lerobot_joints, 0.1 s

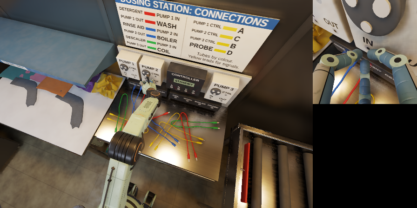R joints -4 36 79 87 30 19, 741 176 1086, 67 55 -50, 30 -82 -50, 10, tips 0 -13 147, 12 7 147, -11 7 147. Torso joints 280. Base. Camera 199 -141 1909, 44 20 -88, 38 -93 -2
{"j1.pos": -3.9, "j2.pos": 36.4, "j3.pos": 79.4, "j4.pos": 86.8, "j5.pos": 29.8, "j6.pos": 18.9, "grip.pos": 7, "thumb_x.pos": 0.0, "thumb_y.pos": -13.3, "thumb_z.pos": 147.0, "index_x.pos": 11.6, "index_y.pos": 6.6, "index_z.pos": 147.1, "middle_x.pos": -11.0, "middle_y.pos": 6.6, "middle_z.pos": 146.6, "t1.pos": 280.0, "forward.pos": 0.0, "left.pos": 0.0, "turn_left.pos": 0.0}

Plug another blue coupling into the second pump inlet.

{"j1.pos": -4.8, "j2.pos": 34.7, "j3.pos": 81.3, "j4.pos": 84.8, "j5.pos": 26.8, "j6.pos": 19.9, "grip.pos": 19, "thumb_x.pos": 0.0, "thumb_y.pos": -22.3, "thumb_z.pos": 147.0, "index_x.pos": 18.6, "index_y.pos": 10.6, "index_z.pos": 147.1, "middle_x.pos": -19.0, "middle_y.pos": 10.6, "middle_z.pos": 146.6, "t1.pos": 280.0, "forward.pos": -0.1, "left.pos": 0.0, "turn_left.pos": 0.0}
